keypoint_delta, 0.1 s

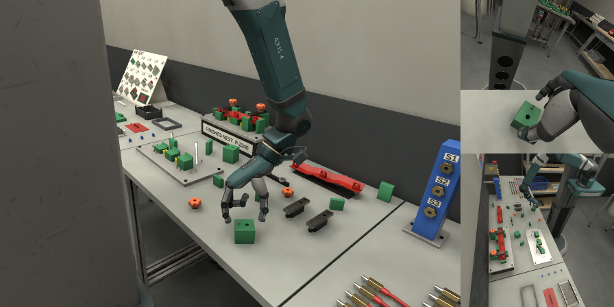R 44 399 536, 6 97 -25, -100 5 -4, 39, tips 15 9 124, 15 84 125, 6 44 74. Base. Camera 445, 1 42 91, 100 -3 0

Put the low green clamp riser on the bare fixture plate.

R500506500505500500496500500t500500500i500500500m500500500 B500500500
